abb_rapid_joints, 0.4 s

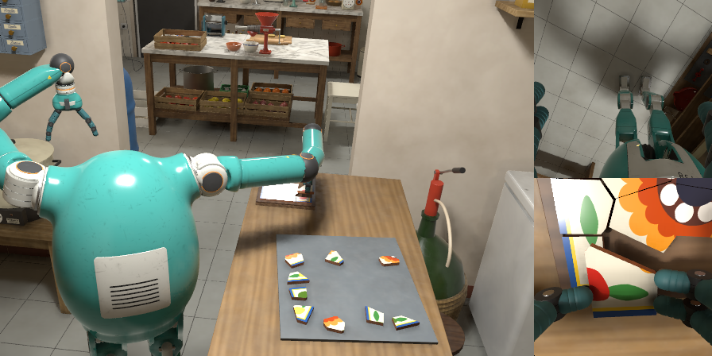R joints 5 84 6 66 83 -91 0, 303 -705 55, 0 0 -100, 92 -39 0, 47, tips 0 -32 131, 12 32 132, -12 32 132. L joints 100 52 -50 96 -75 115 -18, 420 128 314, 0 0 -100, 0 -100 0, 126, tips 0 75 145, 12 -74 147, -12 -74 147. Torso joints 486. Base. Camera -1276 41 993, 83 -30 -46, -32 -95 4
T_ROB_R: MoveAbsJ [5.1,83.9,6.0,66.2,82.8,-91.1,0.4], vmax, fine, tool0;
T_ROB_R: g_MoveTo 46.9;
T_ROB_R: Set_thumb [0.0,-32.3,130.6];
T_ROB_R: Set_index [11.5,31.7,132.1];
T_ROB_R: Set_middle [-11.5,31.8,132.1];
T_ROB_L: MoveAbsJ [99.6,51.5,-50.3,96.1,-74.8,114.7,-18.5], vmax, fine, tool0;
T_ROB_L: g_MoveTo 126.1;
T_ROB_L: Set_thumb [0.0,75.1,145.4];
T_ROB_L: Set_index [11.5,-74.1,146.5];
T_ROB_L: Set_middle [-11.5,-74.1,146.5];
Set_torso [486.3];
Set_base [0.0,0.0,0.0];

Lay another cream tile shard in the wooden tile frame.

T_ROB_R: MoveAbsJ [11.2,81.5,1.3,62.9,80.0,-90.4,-1.1], vmax, fine, tool0;
T_ROB_R: g_MoveTo 32.3;
T_ROB_R: Set_thumb [0.0,-25.8,128.2];
T_ROB_R: Set_index [11.5,26.2,130.6];
T_ROB_R: Set_middle [-11.5,26.4,130.6];
T_ROB_L: MoveAbsJ [99.5,51.5,-50.3,96.0,-74.8,114.7,-18.6], vmax, fine, tool0;
Set_base [0.1,0.0,0.0];
